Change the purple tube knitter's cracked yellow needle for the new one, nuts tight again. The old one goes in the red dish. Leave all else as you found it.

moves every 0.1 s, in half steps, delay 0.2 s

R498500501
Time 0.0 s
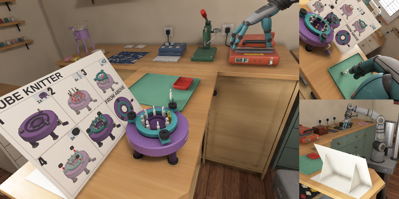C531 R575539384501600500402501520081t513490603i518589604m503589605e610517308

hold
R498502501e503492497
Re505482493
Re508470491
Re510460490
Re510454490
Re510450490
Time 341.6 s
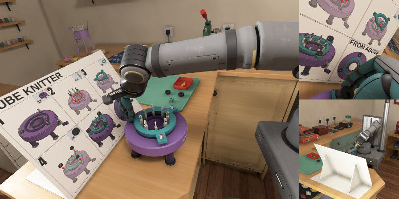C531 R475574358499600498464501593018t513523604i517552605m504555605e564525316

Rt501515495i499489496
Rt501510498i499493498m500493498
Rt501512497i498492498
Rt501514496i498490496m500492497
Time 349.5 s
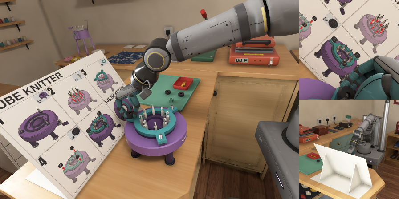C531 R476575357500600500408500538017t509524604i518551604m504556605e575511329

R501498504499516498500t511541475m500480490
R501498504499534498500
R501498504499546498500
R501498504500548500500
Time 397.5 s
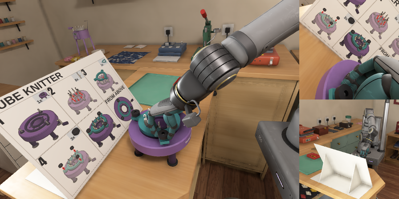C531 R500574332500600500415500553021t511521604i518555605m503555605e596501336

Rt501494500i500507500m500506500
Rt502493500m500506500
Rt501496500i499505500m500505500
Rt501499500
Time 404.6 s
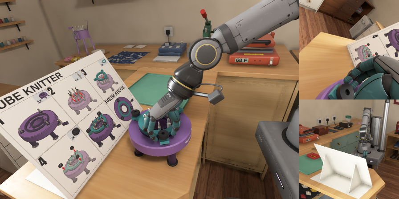C531 R501575332502600501404502471036t513515605i518564605m503563605e598500340

R498496501497370503500e411530511
R498498501497368500500
R501500502497378500500
R501502502499414498500
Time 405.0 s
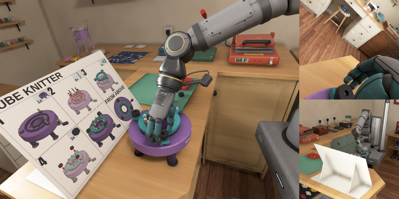C531 R501574332500600502444502417036t513515605i518564605m503563605e588503343

R503500503499452498500
hold
hold
hold
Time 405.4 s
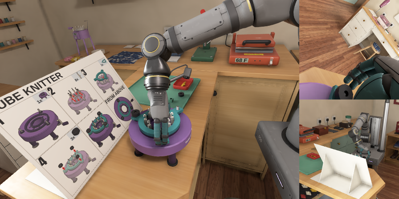C531 R501574332500600501487501401036t513515605i518564605m503564605e576509344

Rt500501500
Rt500506500i500496500m500495500
hold
Ri500496500m500495500
Rt500504500i500496500m500495500
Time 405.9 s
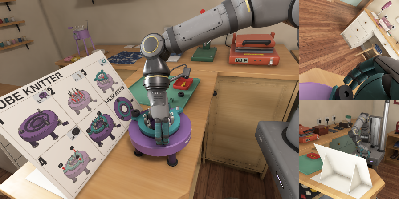C531 R501574332500600501489501401032t513518605i518562605m503561605e575509344

Rt499500500i500496500m500495500
Rm500495500
Rt500499500i500497501m501500500
Ri500497501m500501500
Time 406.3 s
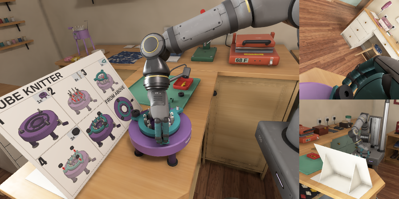C531 R501574332501600501489501401024t513520605i518557605m503556606e575509344

R498500501500526500500i500496500
R498500501500566500500t500503499i500498499m500499499
R498500501501600502500t500511498i500494498m500496499
R498500501500620503500t501517496i499490497m500494498
R498500501500626503500t502518495i499489496m500494498
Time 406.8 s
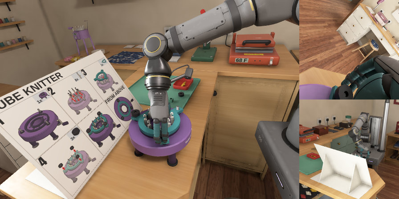C531 R501574332501600501476502403024t513519605i518555606m503556605e578508344

R498500501498624501500t502519494i499487496m500493498
R497500503498616501500t503519494
R498498501500602503500
R498498501500590503500m501493497
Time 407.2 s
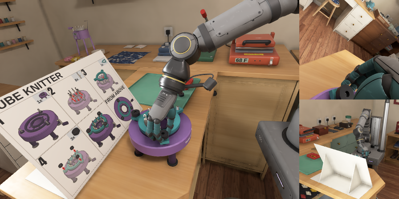C531 R501575331502600501420502440019t512523604i518554605m503555605e592502341

R498498501500584503500
R497498503498582501500
R497498503498582501500
R497498503501582502500
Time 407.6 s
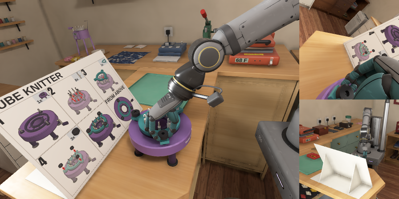C531 R500574331501600500401501490019t513523604i518554605m504555605e599500340

R497498503501582502500
R497496503504570502500
R498496504503546500500
R500496503503524500500
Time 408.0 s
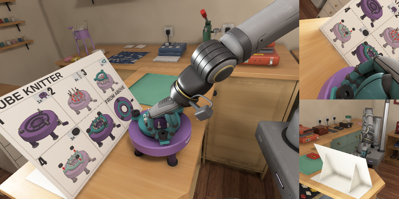C531 R500574331501600499406501534019t513523604i518554605m504555605e598500338

hold
R500498503
hold
hold
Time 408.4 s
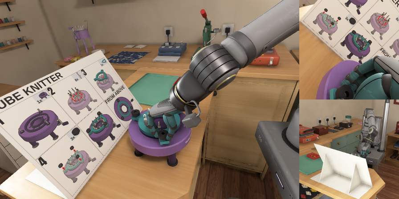C531 R500574331500600500415500552019t513523604i518554605m504555605e596501336

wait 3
R501496504
hold
hold
Rt502514496i499490497
Rt501506499i500496499m500498499
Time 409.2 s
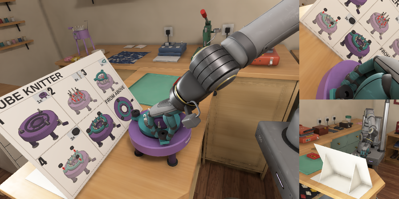C531 R500574332500600500415500553019t513523604i518554605m504555605e596501336

Rt499500500i500501500m500501500
Rt499499500i500501500m500502500
Rt500499500i500502500m500502500
Rt500498500i500502500m500503500
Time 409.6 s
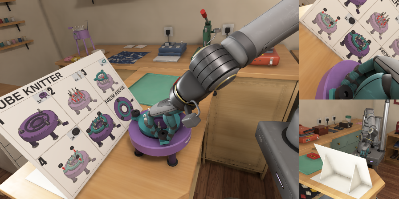C531 R500574332500600500415500553022t513521605i519555606m504556605e596501336

Rt500496500i500506500m500505500
Rt499493499i499507499m500506500
Rt500495500i499506500
Rt500498500
R500500500500496500500
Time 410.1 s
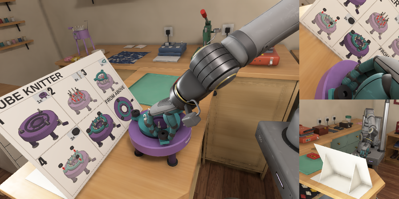C531 R500574332500600500415500553031t513517604i518561605m504561605e596501336

R500500500500470500500
R500500500499438498500
R501500502499416498500
R501500502500408500500
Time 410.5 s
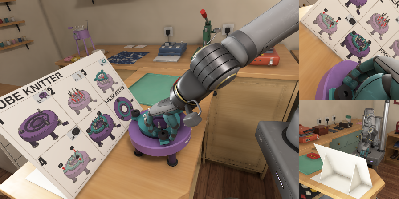C531 R500574332501600500413500549036t513515604i518564606m504563605e596501336

R500498503498408501500
R499498506500410503500
R498496504500408503500
R498496504498398501500
